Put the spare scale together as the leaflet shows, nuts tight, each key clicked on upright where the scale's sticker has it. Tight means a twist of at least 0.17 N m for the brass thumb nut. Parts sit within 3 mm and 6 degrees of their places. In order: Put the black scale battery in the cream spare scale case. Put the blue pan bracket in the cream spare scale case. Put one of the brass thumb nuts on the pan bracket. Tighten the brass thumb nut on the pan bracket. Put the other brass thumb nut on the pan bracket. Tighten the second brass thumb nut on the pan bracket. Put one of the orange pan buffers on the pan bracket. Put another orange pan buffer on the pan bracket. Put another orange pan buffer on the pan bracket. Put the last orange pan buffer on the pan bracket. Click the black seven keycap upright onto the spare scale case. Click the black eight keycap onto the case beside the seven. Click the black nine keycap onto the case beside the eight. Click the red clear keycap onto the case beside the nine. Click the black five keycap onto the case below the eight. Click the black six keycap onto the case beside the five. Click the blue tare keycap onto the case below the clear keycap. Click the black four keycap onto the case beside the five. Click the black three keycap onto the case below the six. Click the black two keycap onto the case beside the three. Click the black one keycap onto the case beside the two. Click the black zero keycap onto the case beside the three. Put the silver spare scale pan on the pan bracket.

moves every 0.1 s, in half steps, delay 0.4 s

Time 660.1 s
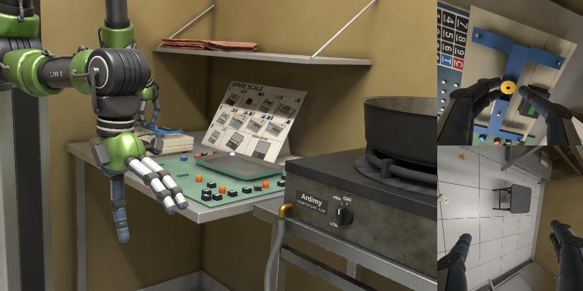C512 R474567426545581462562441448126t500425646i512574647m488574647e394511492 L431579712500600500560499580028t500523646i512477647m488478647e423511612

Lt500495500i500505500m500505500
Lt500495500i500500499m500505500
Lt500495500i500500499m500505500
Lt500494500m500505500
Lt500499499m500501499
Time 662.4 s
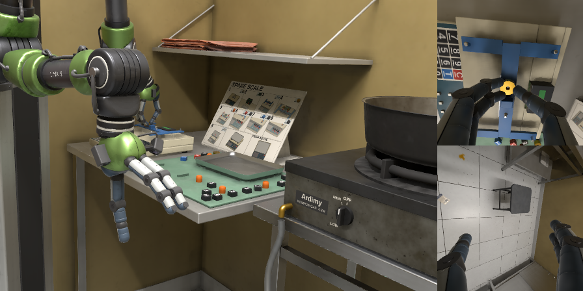C512 R474568426545581462562441448126t500425646i512574647m488574647e394511492 L431579712500600500578500563013t500513644i512481646m488486646e422510615

L496498500500536500500t500477488i500520492m500520491
L496498500500536498500t500474486i500522490m500522489
L498498500500536500500t500473485i500523490m500523489
L498496500500536500500
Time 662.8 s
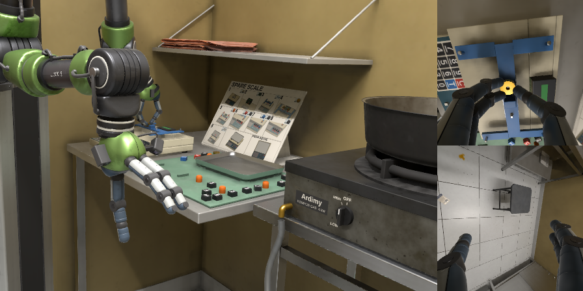C512 R474568426545581462562441448126t500425646i512574647m488574647e394511492 L431579712500600500588500547013t500513644i512481646m488486646e422509618

L498496500500536500500
L498498500500536500500
L498498500500536500500
L498496500500534500500
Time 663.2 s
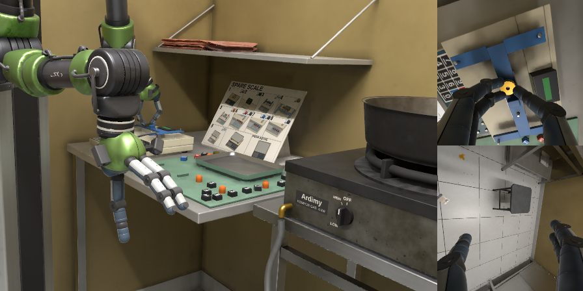C512 R474568426545581462562441448126t500425646i512574647m488574647e394511492 L431579712500600500596500527012t500513644i512482646m488487646e421507622

L498496502500536500500
L498496502500536500500
L498496502500534500500
L498496502502524500500
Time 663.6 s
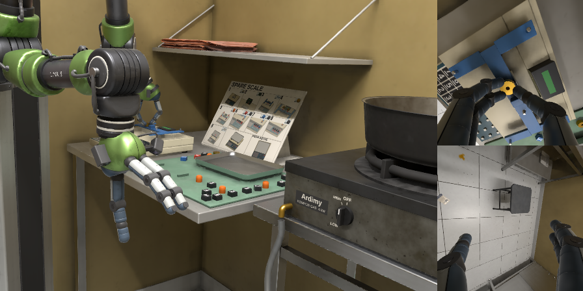C512 R474568426545581462562441448126t500425646i512574647m488574647e394511492 L431579712500600500599500511012t500513644i512482646m488487646e421506625

hold
hold
L500496502500502500500
hold
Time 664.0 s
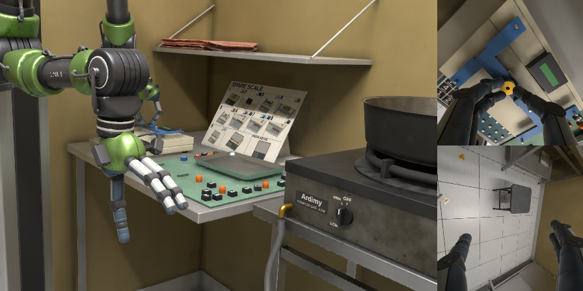C512 R474568426545581462562441448126t500425646i512574647m488574647e394511492 L431579711500600500600500492012t500513644i512482646m488486646e420504628

hold
L498498498
hold
hold
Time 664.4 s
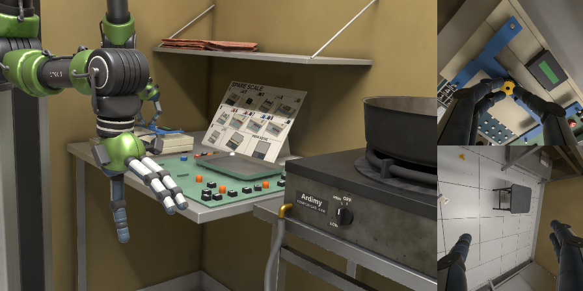C512 R474568426545581462562441448126t500425646i512574647m488574647e394511492 L431579711500600500599500488012t500513644i512482646m488486646e420504629

hold
Lt500478489i500520492m500520491
Lt500490496i500509497m500509497
Lt500501500i500499500m500499500
Lt500502500i500498500m500498500
Lt500502500i500497500m500497500
Lt500503500i500497500m500496500
Lt500506500i500495500m500493500
Lt500507500i500497500
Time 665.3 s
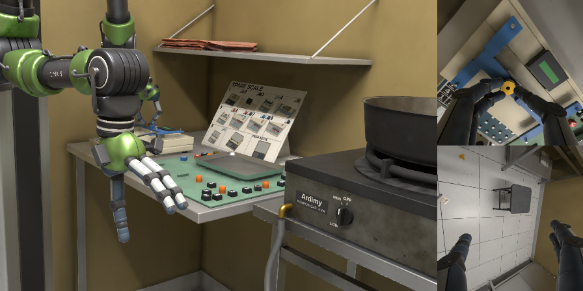C512 R474568426545581462562441448126t500425646i512574647m488574647e394511492 L431579711500600500599500488016t500516645i512480646m488485646e420504629

Lt500505501i500500501m500496500
L500498498i500502500
Lt500502501i500502500
L500490498
L500478500500498500500t500499500i500502500m500502500
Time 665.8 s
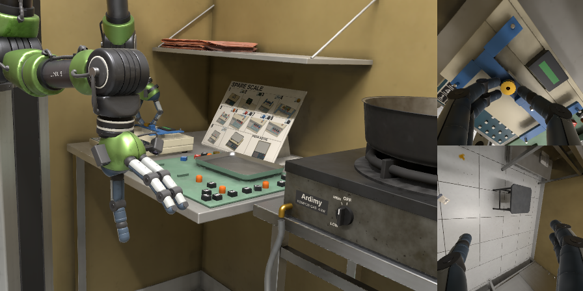C512 R474567426545581462562441448126t500425646i512574647m488574647e394511492 L431579712500600500599500488028t500522645i512475646m488478646e420504629

L500474502500470500500t500496500i500505500m500505500
L500482502500432500500
L498492502500398500500t500498500i500501500m500501500
L498496500502378500500t500495498i500504499m500504499
L500498500502372500500t500499500i500501500m500501500
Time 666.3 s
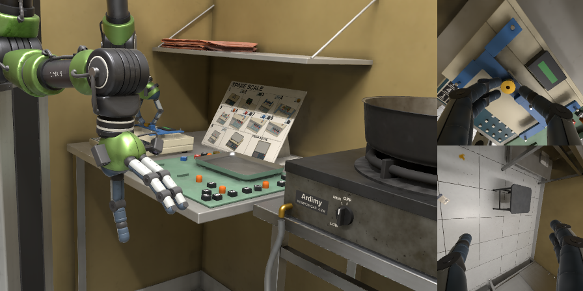C512 R474568426545581462562441448126t500425646i512574647m488574647e394511492 L431577712500600500599500489028t500523645i512478646m488478646e420504629

L500498498502372500500t500495499i500504499m500504499
L502502500504400499500t500498501i500504500m500503500
L500508500504442499500t500498500i500502500m500502500
L500510500502512498500t500501501i500500501m500500501
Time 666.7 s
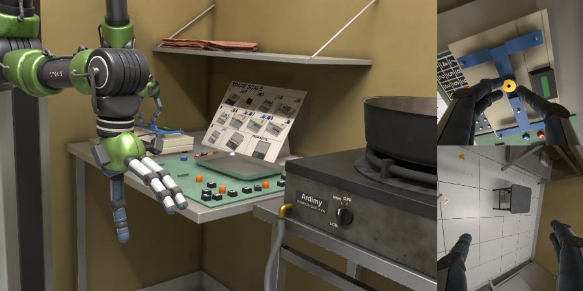C512 R474567426545581462562441448126t500425646i512574647m488574647e394511492 L430576712499600499592501539019t500518645i512482646m488482646e421507622

L500508498500576500500t500499500i500501500m500501500
L498502498500626500500t500495498i500504499m500504499
L500500498500652500500t500493498
L500498498500660498500t500495498
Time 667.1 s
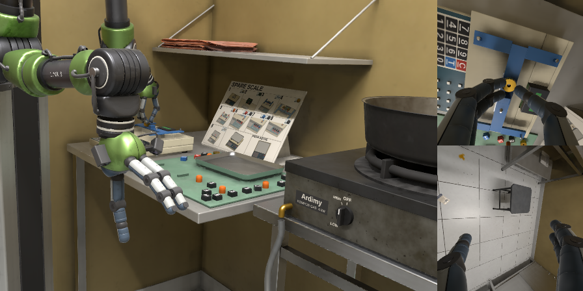C512 R474568426545581462562441448126t500425646i512574647m488574647e394511492 L431576712500600500563500578014t500516645i512485646m488485646e423511613

L500500498500664496500t500497499
L500500498499664496500t500497499
L500500496498662498500t500497499i500503499m500503499
L502496496496626498500t500498500i500502500m500501500
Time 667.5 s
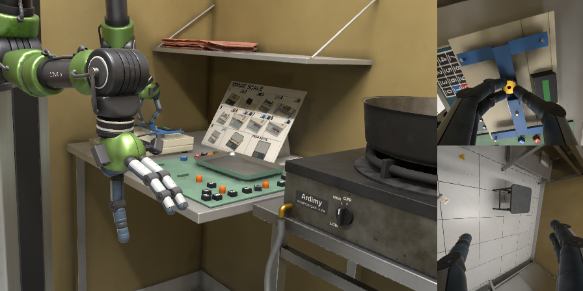C512 R474568426545581462562441448126t500425646i512574647m488574647e394511492 L431577712498600500598502517009t500513644i512486646m488487646e421507624

L502490498496574498500t500502501i500499500m500498500
L502490500498496500500t500506502i500497501m500496501
L502490502500426500500t500507501i500496500
L500494500500376502500t500505501
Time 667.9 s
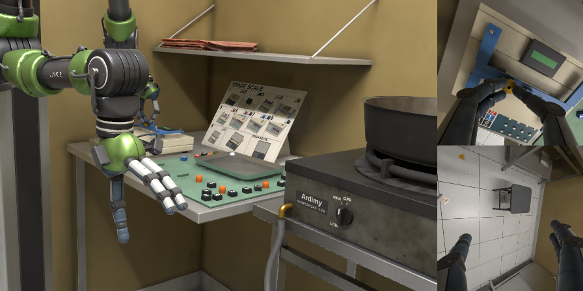C512 R474568426545581462562441448126t500425646i512574647m488574647e394511492 L430577712500600502584501445009t500512644i512487646m488487646e421500635

L498496498500350500500i500498500
L498496498500340498500
L500496498500336498500
L500496500502336498500
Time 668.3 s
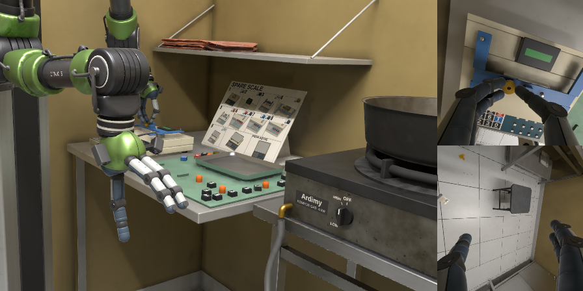C512 R474567426545581462562441448126t500425646i512574647m488574647e394511492 L431576712500600501584500445017t500517645i512484646m488483647e421498639

L502498500502338498500t500497500i500502500m500503500
L502500500504374499500t500498499i500501500m500502499
L502504500t500498500m500502500
L500504500504504499500t500498499i500501499m500502499
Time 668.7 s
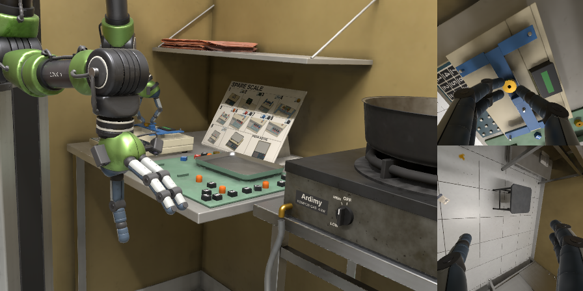C512 R474568426545581462562441448126t500425646i512574647m488574647e394511492 L430576712499600499597501526019t500519646i512483646m488483647e421506625

L500504498502574500500t500494498i500504499m500505499
L498502498502626500500t500500501i500499500m500501500
L500498500502650498500t500498499i500502499m500502499
L498498500500660498500t500494498i500505499m500505499
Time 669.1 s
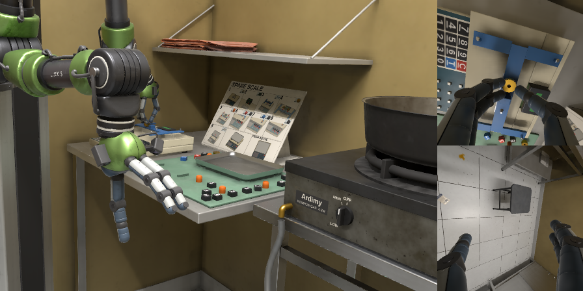C512 R474568426545581462562441448126t500425646i512574647m488574647e394511492 L431577712500600499563501578015t500516645i512484646m488485646e423510613

L500498500500664496500m500505498
L500498500498666498500t500493498i500506499m500506498
L500498500498662498500t500495498
L504492500498626498500t500498499i500503499m500503498
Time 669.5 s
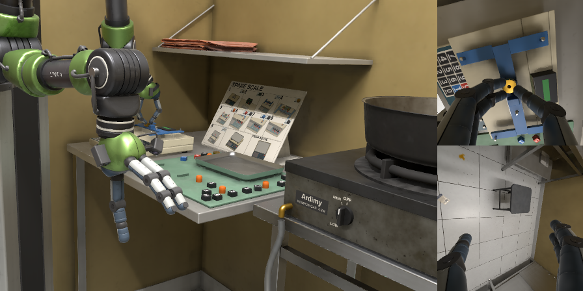C512 R474568426545581462562441448126t500425646i512574647m488574647e394511492 L431577712499600500596501528010t500514644i512485645m488488646e421508620

L506488501t500505501i500497500m500496500
L506486501498498498500t500512502i500492501m500491501
L504488500500428500500t500513502i500491501m500491500
L500492496498376500500
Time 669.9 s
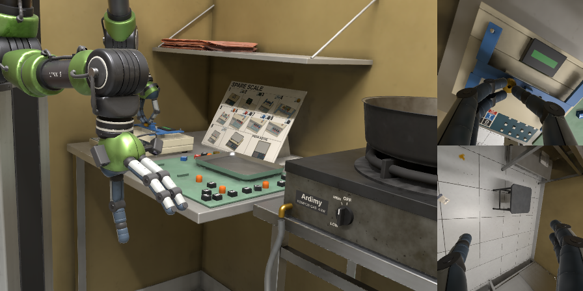C512 R474568426545581462562441448126t500425646i512574647m488574647e394511492 L430577711500600501579501439007t500511643i512487646m488488646e421498638

L499496496500350500500
L499496496500340498500
L498498498500336498500
L500500500502334498500
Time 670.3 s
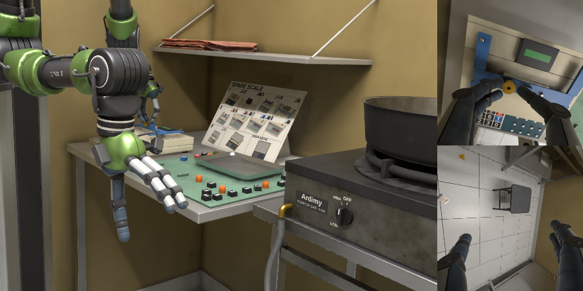C512 R474567426545581462562441448126t500425646i512574647m488574647e394511492 L431576712500600501584500445025t500522645i512480647m488480646e421498639

L502500502502338498500
L502502500504374499500
L502506500
L500510498504464499500
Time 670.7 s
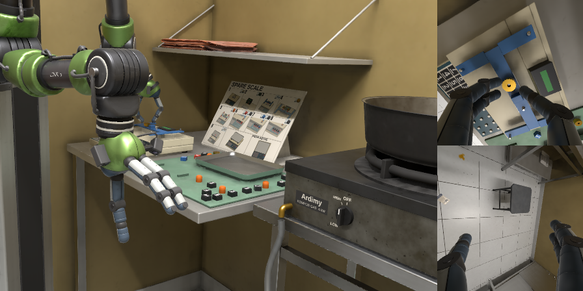C512 R474567426545581462562441448126t500425646i512574647m488574647e394511492 L430576712499600499593501536029t500524645i512478647m488478646e421508621

L498512500
L496512498
L496508500
hold
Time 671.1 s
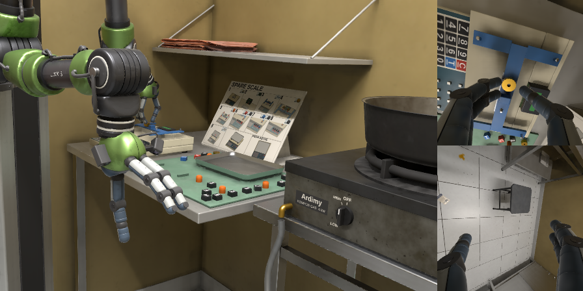C512 R474568426545581462562441448126t500425646i512574647m488574647e394511492 L431577712500600500561500579029t500524645i512478647m488478646e423511613

hold
hold
Lt500498500i500503500m500502500
Lt500496500i500505500m500504500
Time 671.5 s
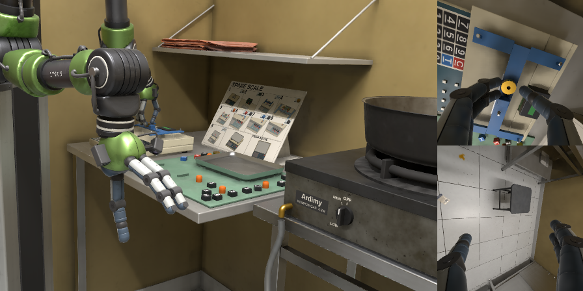C512 R474567426545581462562441448126t500425646i512574647m488574647e394511492 L430578712500600500560500580029t500524645i512478647m488478646e423511612

Lt500496500i500505500
L500500498t500496500i500505500m500504500
Lt500496500i500505500m500504500
Lt500496500i500501499m500504500
Lt500496500i500500499m500504500
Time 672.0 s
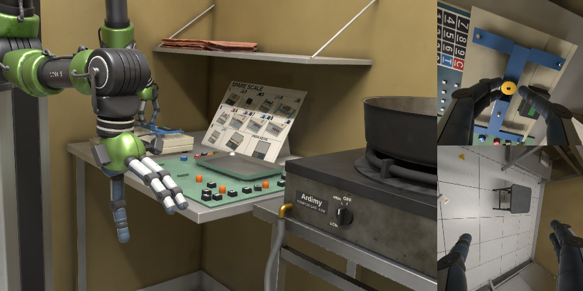C512 R474568426545581462562441448126t500425646i512574647m488574647e394511492 L430578712500600500560500580024t500521645i512481647m488480646e423511612

Lt500501500m500504500
Lt500492497i500509498m500506498
Lt500482491i500517494m500513494
Lt500479490i500519493m500516493
hold
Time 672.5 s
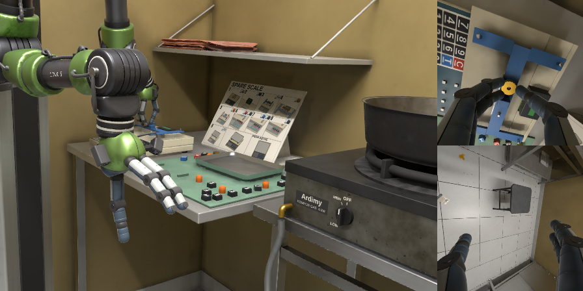C512 R474568426545581462562441448126t500425646i512574647m488574647e394511492 L430578712500600500560500580017t500517646i512482647m488484647e423511612

Li500518493
Lt500482492i500520492m500516493
Li500518493m500514494
Lt500485493m500514494
Lt500484492i500518492m500515493
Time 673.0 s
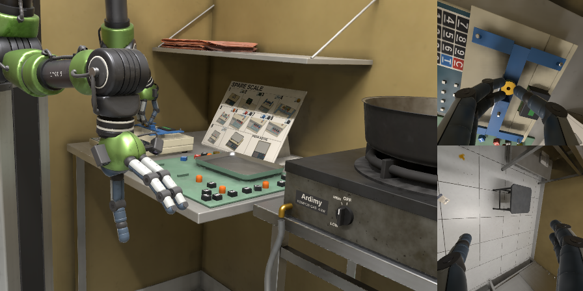C512 R474567426545581462562441448126t500425646i512574647m488574647e394511492 L430578712500600500560499580007t500509641i512484646m488487645e423511612

Lt500483491i500519492
L500502500500510500500m500516493
L500502500500520500500t500482490i500520491m500517492
L500502500500530500500
L500502500500534500500t500480489i500521490m500518491
L500502500500536500500
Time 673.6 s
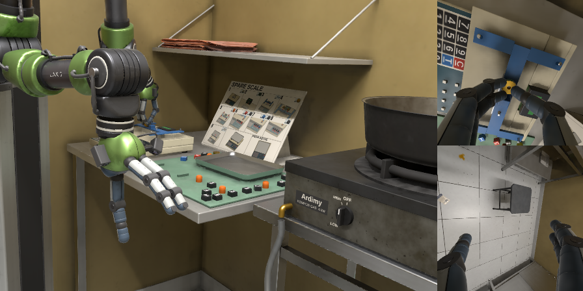C512 R474568426545581462562441448126t500425646i512574647m488574647e394511492 L430578712500600501560499580006t500510642i512486646m488488645e423511612

L500502500500536500500
L500504500500536500500t500479488i500523490m500519491
L500504500500536500500
L502502500500536500500
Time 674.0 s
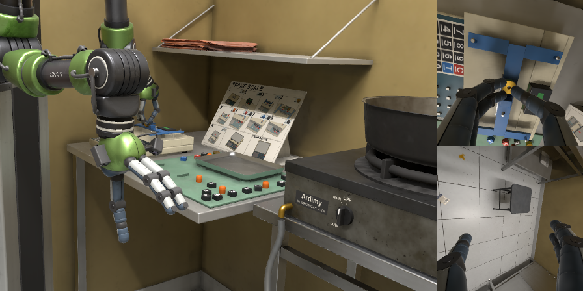C512 R474568426545581462562441448126t500425646i512574647m488574647e394511492 L430578712500600501571499571006t500510642i512486646m488488645e423510613

L502502500500536500500
L502502500500536500500
L502502500500536500500
L502502500500538500500
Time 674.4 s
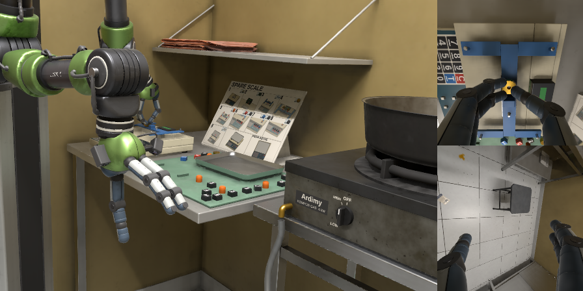C512 R474568426545581462562441448126t500425646i512574647m488574647e394511492 L431578712500600501584499554006t500510642i512486646m488488645e422509617

L502502500500538500500
L502502500500538500500
L500502500500536500500
L502502500500536500500
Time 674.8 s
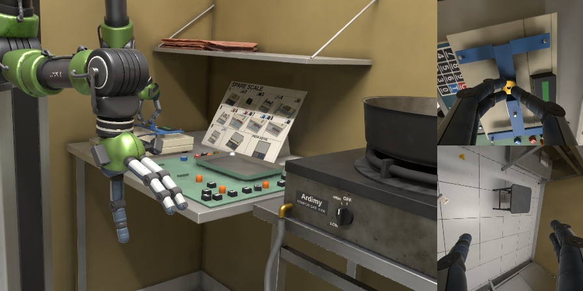C512 R474568426545581462562441448126t500425646i512574647m488574647e394511492 L431578712500600501592499540006t500510642i512486646m488488645e421508619

L502502500500536500500
L502502498500536500500
L502502498500536500500
L502502498500536500500
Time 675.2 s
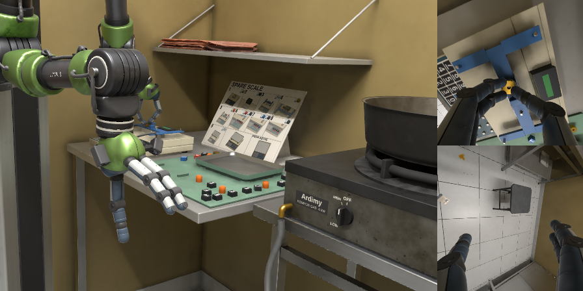C512 R474568426545581462562441448126t500425646i512574647m488574647e394511492 L431578712500600501598500519006t500510642i512486646m488488645e421507623

L504502499500536500500
L504502499500528500500
hold
hold
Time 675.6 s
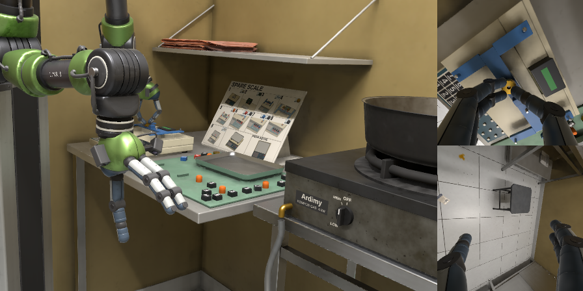C512 R474568426545581462562441448126t500425646i512574647m488574647e394511492 L431578712500600501600500501006t500510642i512486646m488488645e420505627

hold
hold
L500500498500500500500
hold
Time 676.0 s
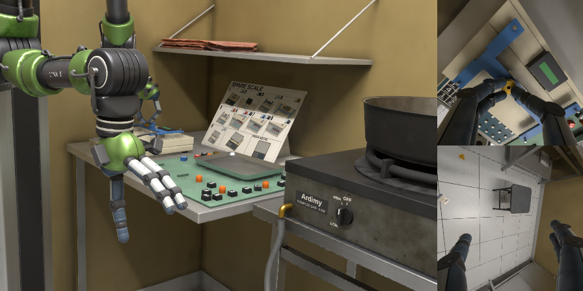C512 R474567426545581462562441448126t500425646i512574647m488574647e394511492 L431578712500600501599500489006t500510642i512486646m488488645e420504629

hold
hold
L500498498
hold
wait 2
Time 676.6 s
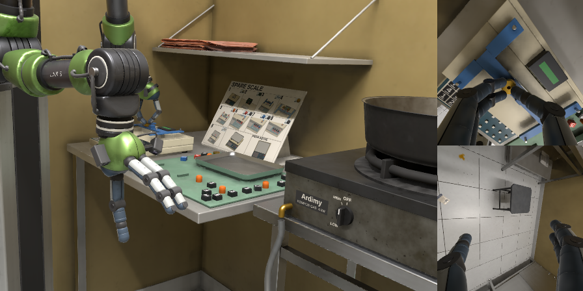C512 R474567426545581462562441448126t500425646i512574647m488574647e394511492 L431578712500600500599500489006t500510642i512486646m488488645e420504629

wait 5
Lt500480489i500522490m500518491
Lt500489495i500513494m500510495
Lt500504501i500500498m500497499
Lt500513503i500492500m500490501
Lt500515504i500491501m500488502
Lt500515503i500491501
Lt500506501i500496501m500496501
Lt500501500i500499500
L498496498t500498500
L500488498i500501500m500501500
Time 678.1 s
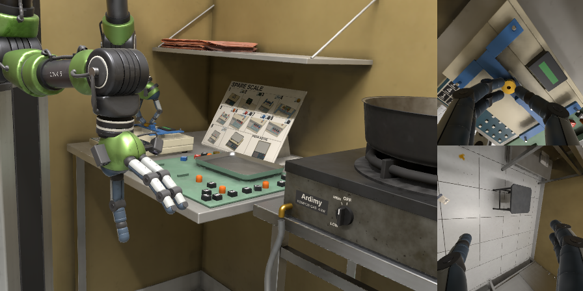C512 R474567426545581462562441448126t500425646i512574647m488574647e394511492 L431578712500600500599500489022t500519645i512481646m488481646e420504629

L502484500500490500500t500495500i500505500m500505500
L502484502500456500500t500495500
L502490502500418500500t500498500i500502500m500501500
L500494500500390498500t500496499i500503499m500503499
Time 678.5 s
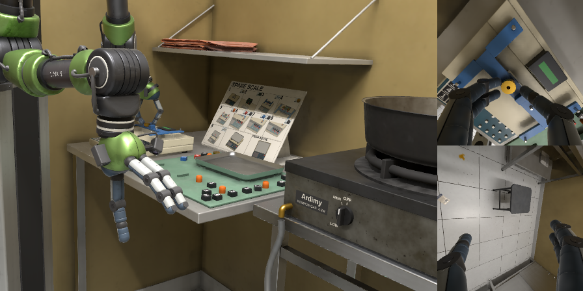C512 R474567426545581462562441448126t500425646i512574647m488574647e394511492 L431578712500600500599500489030t500524646i512477646m488477647e420504629

L500496498500376498500t500499500i500501500m500501500
L498496498502372498500t500495498i500503499m500504499
L500498500502382498500t500496500i500504500m500504500
L500504500502416498500t500499500i500501500m500501500
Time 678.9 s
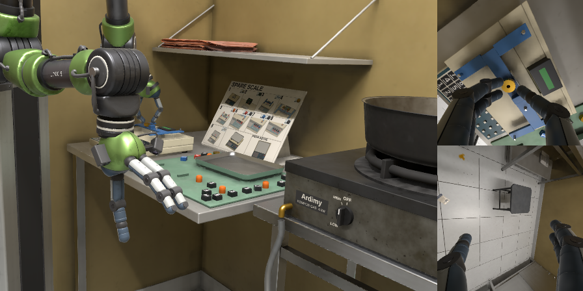C512 R474567426545581462562441448126t500425646i512574647m488574647e394511492 L431576712499600500599501514023t500520646i512481647m488480647e421506626

L500510500502466500500t500498500i500501500m500502500
L500510498502538500500t500499501i500502501
L499506496502598500500t500497499i500502499m500502499
L498500498502638500500t500494497i500505498m500505498
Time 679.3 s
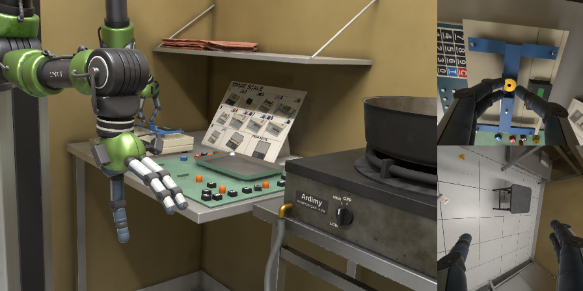C512 R474568426545581462562441448126t500425646i512574647m488574647e394511492 L430576712500600499570500571015t500516645i512484646m488484646e422510615

L500498498500656498500t500495498i500504499m500504499
L500498498500662498500
L500498496498664498500m500502500
L500498498498664498500t500497499i500504499m500503499
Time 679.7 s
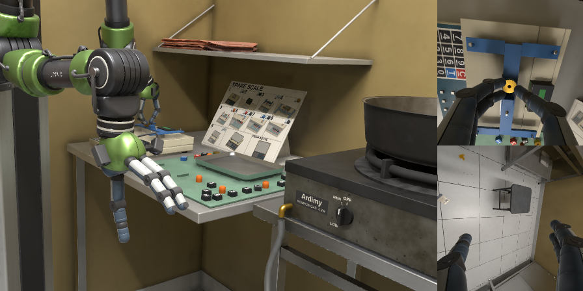C512 R474568426545581462562441448126t500425646i512574647m488574647e394511492 L431577712499600500582501558012t500514645i512485646m488486646e422510615

L502496498496650498500
L504490500496608498500t500501500i500502499m500499500
L506488501496548498500t500506502i500499500m500495501
L504490500498468500500t500508502i500497500m500494501
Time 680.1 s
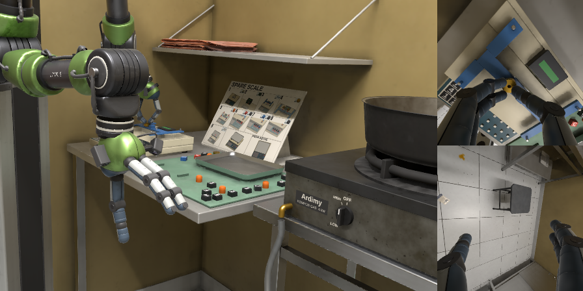C512 R474568426545581462562441448126t500425646i512574647m488574647e394511492 L430577711499600501597501477007t500511643i512486646m488489645e420504629

L502492500500404500500t500507502m500495501
L500494498500362500500i500498501m500496501
L499496496500344500500m500498501
L500496498500338498500
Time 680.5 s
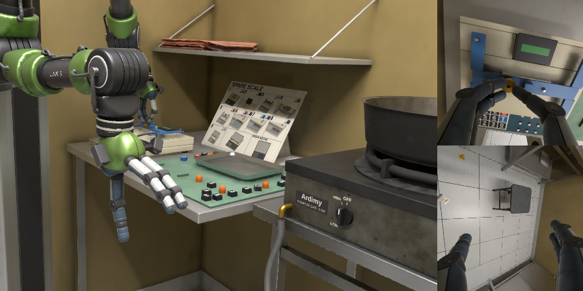C512 R474567426545581462562441448126t500425646i512574647m488574647e394511492 L431577711501600500572500431011t500513644i512485646m488486646e421497640

L500498500500336498500
L502498500502334498500m500501500
L502498502504350499500t500499500i500501500m500502499
L504502502504392499500t500497499i500503499m500504499
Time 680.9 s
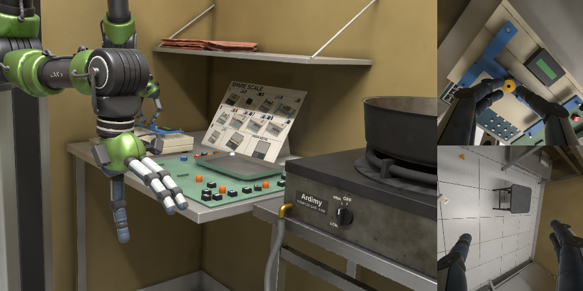C512 R474568426545581462562441448126t500425646i512574647m488574647e394511492 L431576712499600500600501491019t500518645i512482647m488482647e420503630

L502506502504454499500t500497500i500503500
L500508500502532498500t500497499i500503499m500503499
L498506498502596500500t500496499i500504499m500504499
L498502498502638500500t500495498i500506498m500505499
